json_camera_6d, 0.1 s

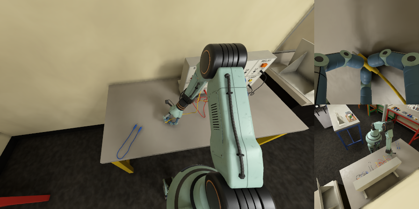R 73 119 843, -47 67 57, 81 8 58, 10, tips 0 -13 130, 11 4 132, -12 6 132. Base. Head -9 54. Camera 762, 0 -58 -81
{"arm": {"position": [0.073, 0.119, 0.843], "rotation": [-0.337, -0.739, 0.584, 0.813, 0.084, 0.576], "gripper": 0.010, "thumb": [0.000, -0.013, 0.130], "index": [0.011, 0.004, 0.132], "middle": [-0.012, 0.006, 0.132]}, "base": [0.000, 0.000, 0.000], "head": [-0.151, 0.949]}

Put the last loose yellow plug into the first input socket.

{"arm": {"position": [0.075, 0.113, 0.836], "rotation": [-0.338, -0.737, 0.585, 0.813, 0.085, 0.577], "gripper": 0.000, "thumb": [0.000, -0.014, 0.131], "index": [0.005, 0.004, 0.129], "middle": [-0.007, 0.004, 0.130]}, "base": [0.000, 0.000, 0.000], "head": [-0.148, 0.948]}
